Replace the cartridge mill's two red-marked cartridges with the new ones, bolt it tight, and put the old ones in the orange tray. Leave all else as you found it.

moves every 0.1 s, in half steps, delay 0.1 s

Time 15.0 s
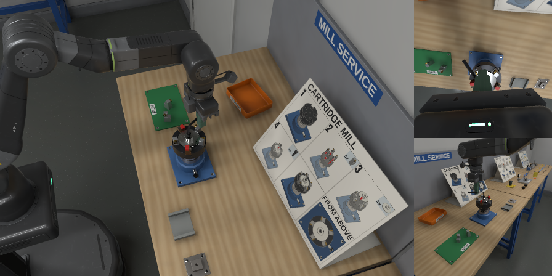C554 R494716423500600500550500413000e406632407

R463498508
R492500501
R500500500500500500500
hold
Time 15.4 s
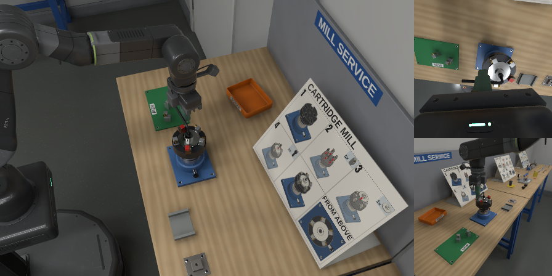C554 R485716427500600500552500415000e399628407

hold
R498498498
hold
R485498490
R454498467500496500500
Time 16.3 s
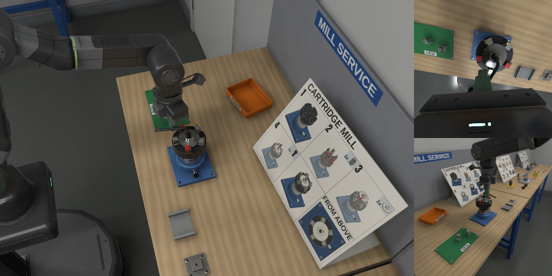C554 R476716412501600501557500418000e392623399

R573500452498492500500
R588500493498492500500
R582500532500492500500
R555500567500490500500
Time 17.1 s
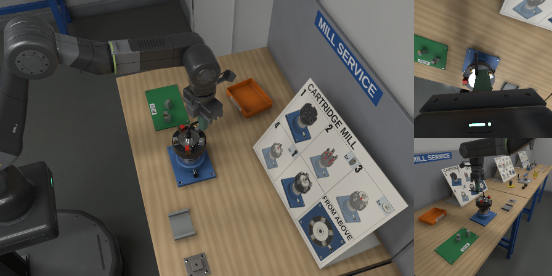C554 R494716423500600500567500426000e404631407

R409498494500492500500
R421498452502492500500
R450498425502492500500
R491500410500492500500
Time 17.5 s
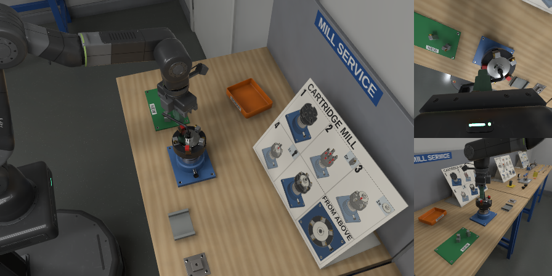C554 R478716421500600500571500430000e393624403

R531500416498492500500
R566500441500492500500
R584500477500494500500
R586500519
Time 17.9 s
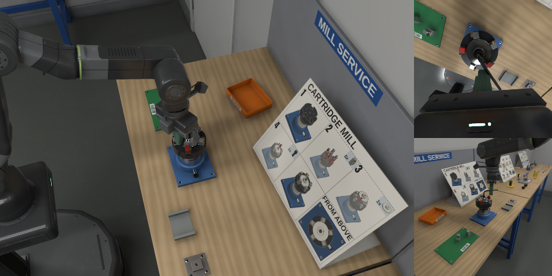C554 R483716405501600501575500434000e396625398

R568498555
R533498583
R491498589
R450498578500500500500
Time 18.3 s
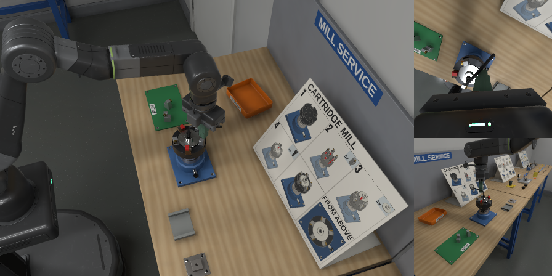C554 R497716417500600500576500435000e408633406

R423498548
R408496508
R414498471
R438498446
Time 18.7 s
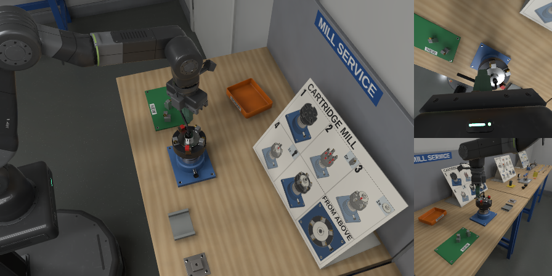C554 R481716424500600500576500435000e394625404

R467500437
R490498441
R503498451
R506498465
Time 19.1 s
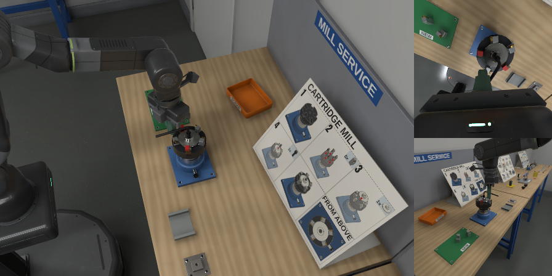C554 R475716413500600500576500435000e390622400

R504498483500500498518
R497494508498500496500
R488488523493502489500
R490484521484508467500
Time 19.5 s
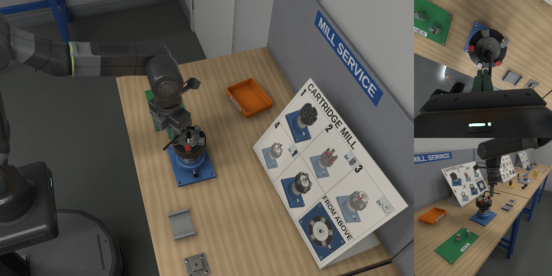C554 R476716410501600500576499435012e390622399

R493482509474512448500
R494480503465512437500
R498478502461510434500
R500478502459506434500
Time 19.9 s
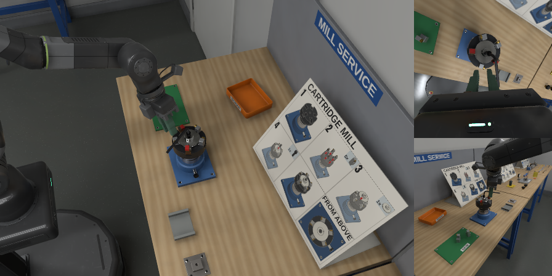C554 R475712412533592480564463433018e377617400

R500480502457504440500
R500484504463500452500
R502488502470500463500
R508496495482500478500
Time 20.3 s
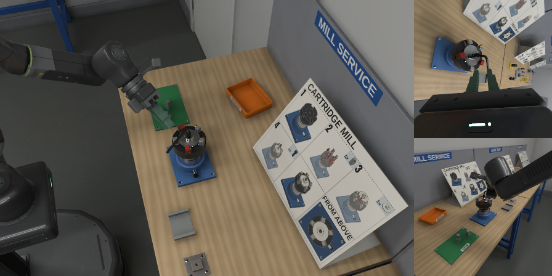C554 R475708413567558454535420451018e375618404

R511504493491500489500
R507502493496500496500
R502500496
hold
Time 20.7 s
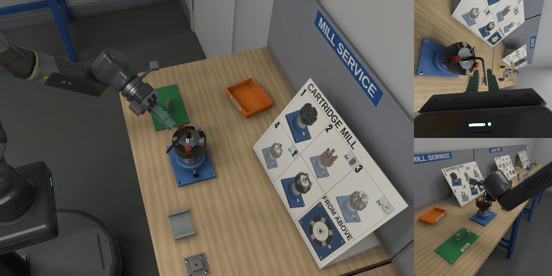C554 R476708412571549450529414457018e378619405

R498500498
hold
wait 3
R507504491502492498500
R518508484502486498500
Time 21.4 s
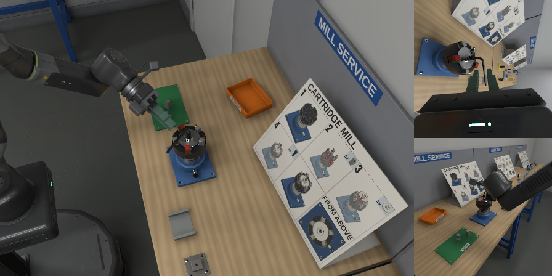C554 R477708412572549451529415457018e378619405

R524512479502484498500
R524514481504486498500
R518512484
R513508491500496500500
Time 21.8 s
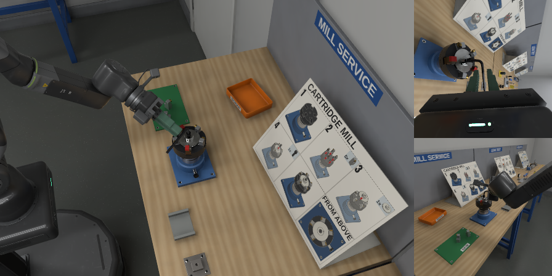C554 R481711409577549459532415459018e380619402

R506504495500498500500
hold
hold
R498498500500500500482
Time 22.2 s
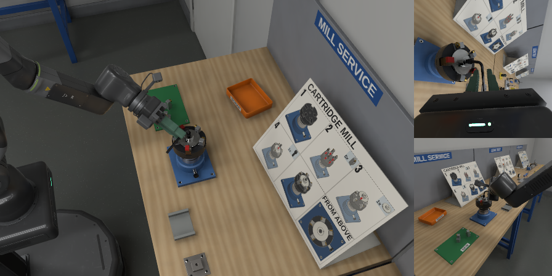C554 R483712407577549460533415459018e381619401

hold
hold
hold
hold
hold
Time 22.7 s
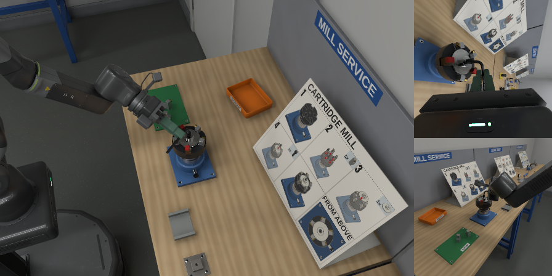C554 R483712407577549460533415459005e381619401

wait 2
R500494502490500505500
R500490504479500512500
R501488506479500514500
R500486504483500512500
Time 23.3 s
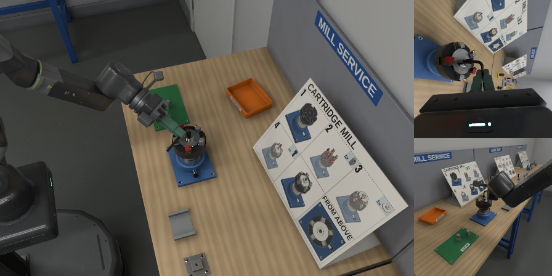C554 R483711408575550456537414465005e382619403

R500480502
R498474498498504502500
R494470485509526513500
R489476469521548524500
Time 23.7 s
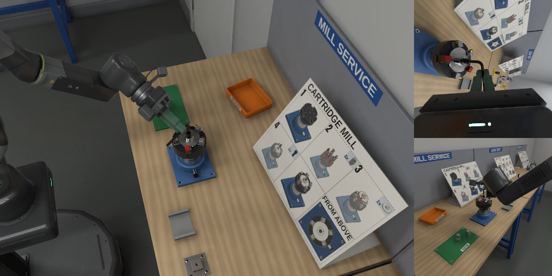C554 R483707408570552450542414470005e380619404

R483506450533564531500
R478534430540572532500
R480548422545574527500
R482550421548574521500
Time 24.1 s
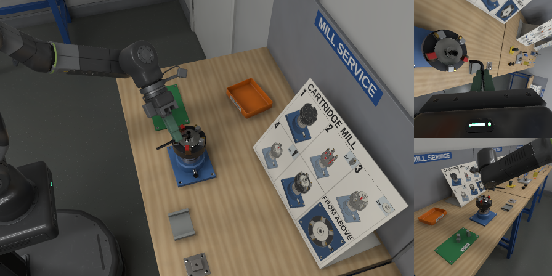C554 R480708398536574443537433436005e385621404

R484550425550574513500
R486546427551574507500
R490544429552574499500
R495544430551574491500
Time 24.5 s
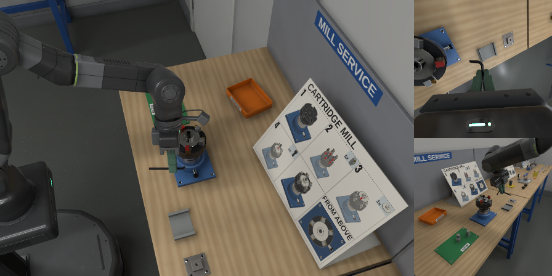C554 R477720380498596471491471405005e396624393

R497546434548572483500
R499548438546572477500
R503554449541572472500
R508562459537572466500
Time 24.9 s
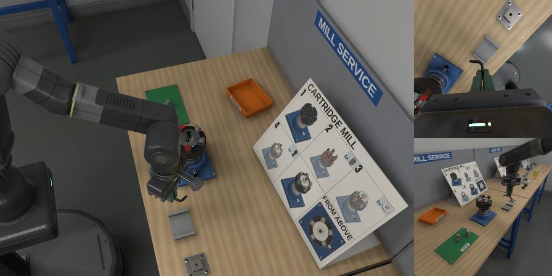C554 R477731366506600507440509421005e397624381

R509566471530568463500
R508564479524560463500
R507554487517550468500
R503544492509536475500
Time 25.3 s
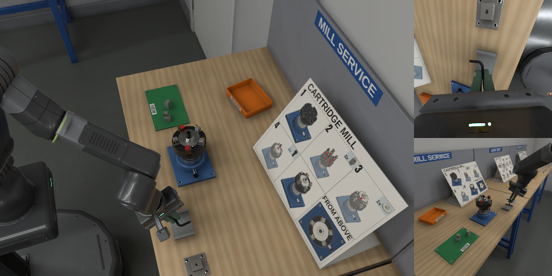C554 R479745360538591517417542462005e398625376

R500534496504520485500
R498528500502506496514
R498518502500500500510
hold
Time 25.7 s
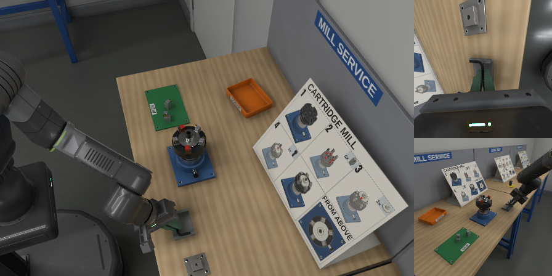C554 R480752359548587514417550475005e401627374

hold
hold
hold
hold
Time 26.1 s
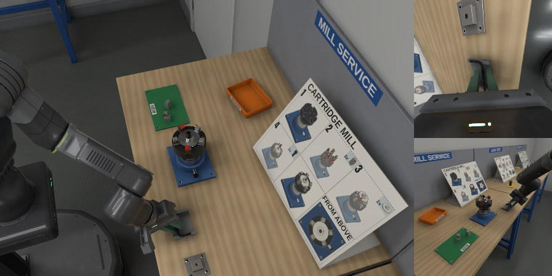C554 R480753359548587514417550474015e401627374

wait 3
R498498502
hold
R498498502
hold
hold
R488482499
R480462498500502502521
R477444508499516508500
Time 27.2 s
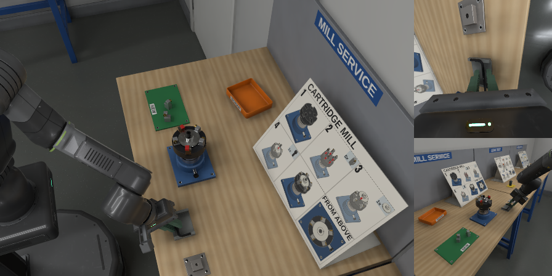C554 R479751359548587514417550475015e400626375

R483436528496530515500
R496436553496536519500
R510444571496538519500
R517446583498540518500
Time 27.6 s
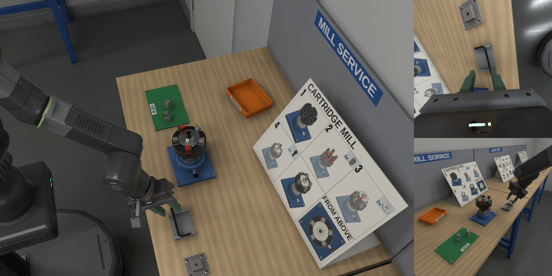C554 R477738367539592503408539492036e389621382

R518440591500542520500
R518436595504544522500
R518436597506546521500
R516438597506546521500
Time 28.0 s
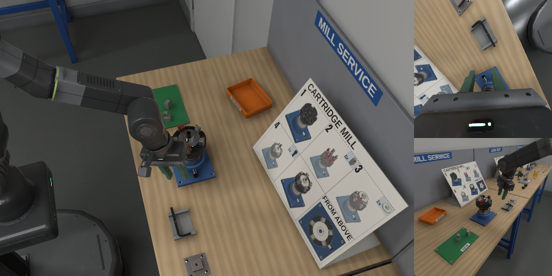C554 R481725386524597494406525522036e387620391

R516438597508544519500
R516442593510540517500
R513448583510536517500
R509474563510532515500
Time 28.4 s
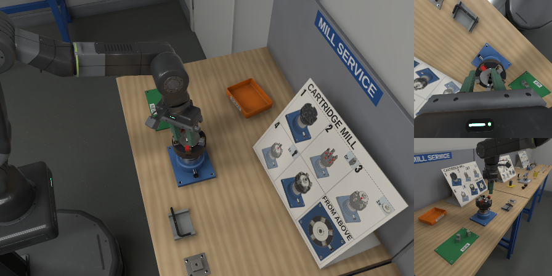C554 R485712407508600494415510552036e393623398

R506506542509530513500
R502522522509522509500
R499522508
R498512500502502500500
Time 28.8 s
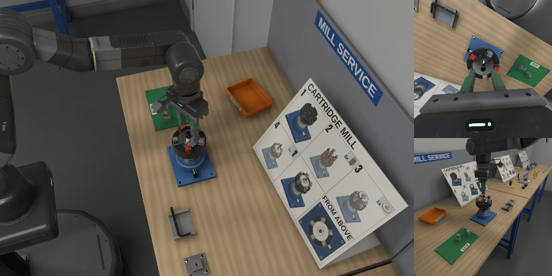C554 R487713415499600500426499568036e399627402

R498506500
hold
hold
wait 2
R498498498
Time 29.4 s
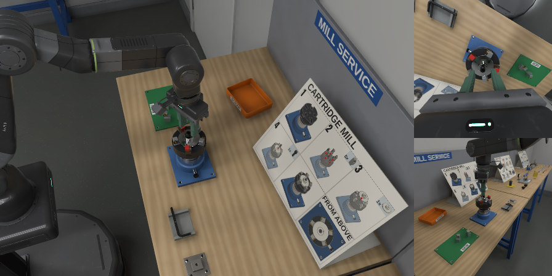C554 R487714415499600500427499568036e400627402

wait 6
R498510498500500498500
R498522498
R498532500
R498534500
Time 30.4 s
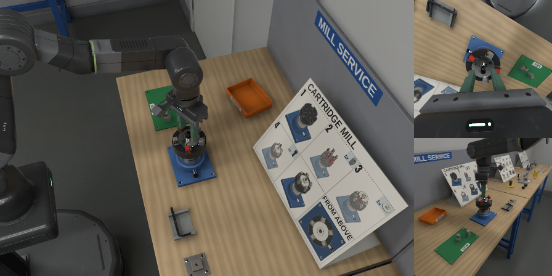C554 R487718415500600500427500568036e401628403

R498528500
R498516498
R496508498
hold
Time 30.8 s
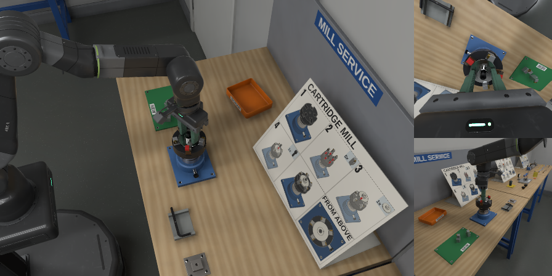C554 R487723415500600500427500568036e402628403

hold
R500498500500500500464
hold
hold
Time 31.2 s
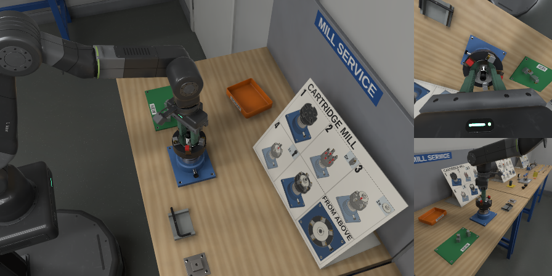C554 R486723415500600500427500568036e402629403

hold
hold
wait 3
R498476500
R500454498
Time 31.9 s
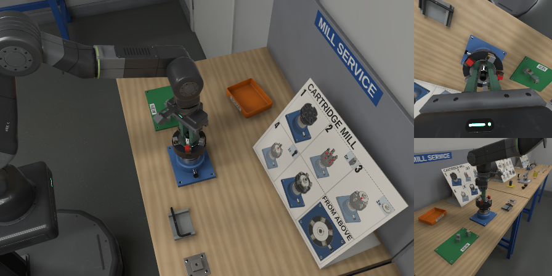C554 R486723415500600500427500568023e402628403

R508444485
R523450469
R544470445
R564490425
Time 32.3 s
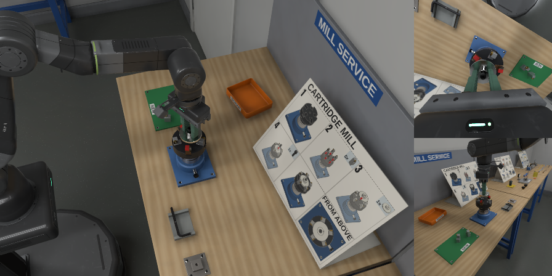C554 R489713412500600500426500568023e401628401

R573506414
R571518414
R562542423
R554568436
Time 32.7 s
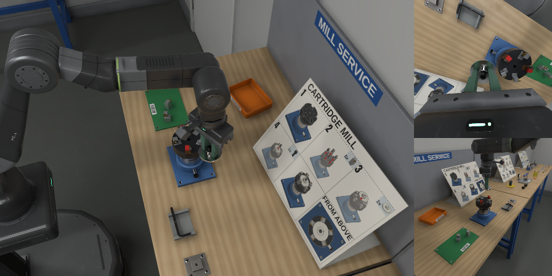C554 R506715392499600500426499568023e417638394

R538592456
R525604471
R514600480
R510590485
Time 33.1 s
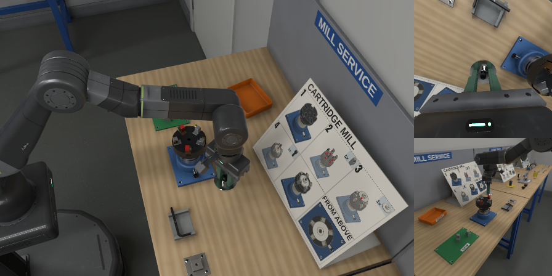C554 R514736383499600500427500568023e428647391

R507572489
R505554491
R502534496
R500524500
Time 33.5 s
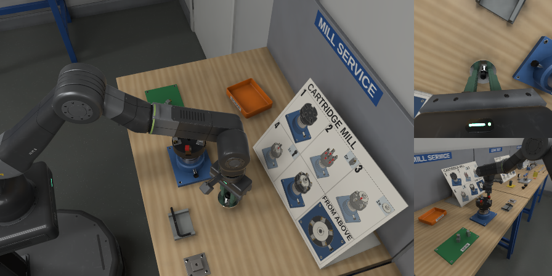C554 R516750380500600500426500568023e432652391

R498516502
R496512500500500500515
R496506500500500500512
R498500500
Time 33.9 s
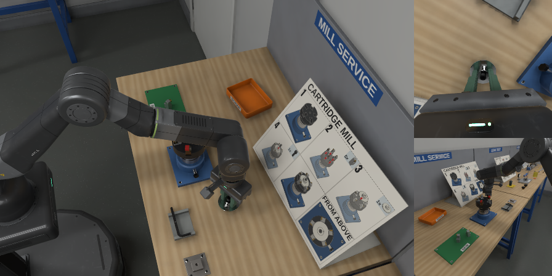C554 R516755380500600500426500568023e434654391

hold
hold
hold
hold
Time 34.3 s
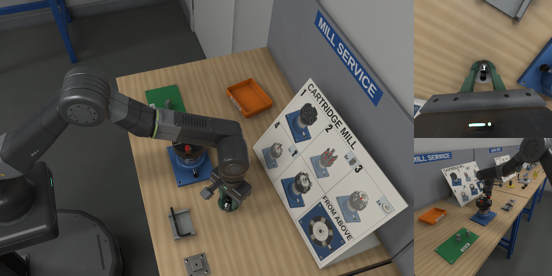C554 R516755380500600500427500568035e434654391

hold
R498472500
R496446500498496500489
R492432503494470503500
R486430505489444507500
R479430510483426508500
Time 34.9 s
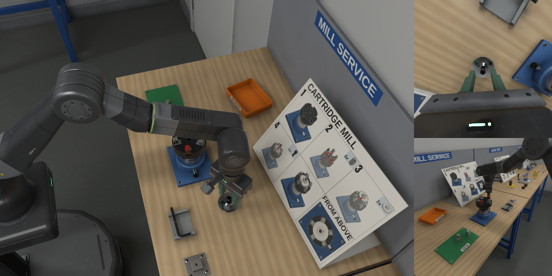C554 R515744380498600497417501556032e430650392

R471432515481418506500
R462440520480416504500
R455448527478416502500
R449456534478416498500
